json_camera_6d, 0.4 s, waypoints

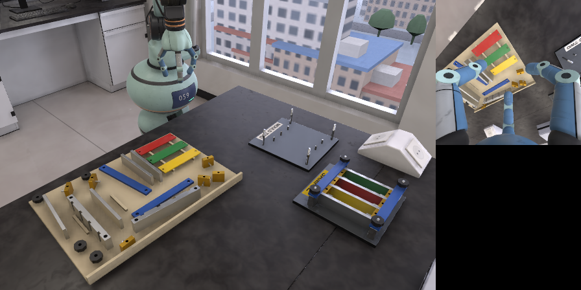R -126 -228 1091, 1 81 59, 94 19 -28, 69, tips 0 -48 147, 34 20 142, -35 20 142. Base. Camera 733, 0 -82 -58
{"arm": {"position": [-0.126, -0.228, 1.091], "rotation": [0.339, -0.553, 0.761, 0.941, 0.193, -0.278], "gripper": 0.069, "thumb": [0.000, -0.048, 0.147], "index": [0.034, 0.020, 0.142], "middle": [-0.035, 0.020, 0.142]}, "base": [0.000, 0.000, 0.000]}

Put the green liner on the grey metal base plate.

{"arm": {"position": [-0.155, -0.145, 1.100], "rotation": [0.579, -0.471, 0.665, 0.815, 0.333, -0.474], "gripper": 0.054, "thumb": [0.000, -0.038, 0.140], "index": [0.033, 0.019, 0.139], "middle": [-0.032, 0.019, 0.139]}, "base": [0.000, 0.000, 0.000]}
